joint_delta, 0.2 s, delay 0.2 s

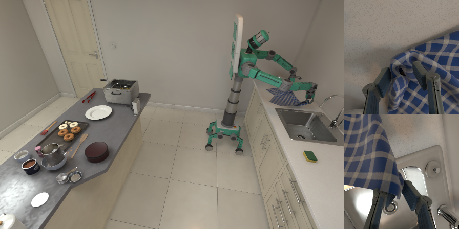R joints 81 35 90 65 -100 -62 -30, 718 -306 125, 34 11 -93, 84 -48 25, 3. L joints 92 12 54 50 -69 -50 19, 724 191 76, 26 -6 -96, -26 -97 -1, 38. Torso joints 484. Base. Camera -424 -2171 1107, -15 80 -58, 98 19 1

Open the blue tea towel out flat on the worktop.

R500501500501499500501497 L566519468613484498641501 B500500500
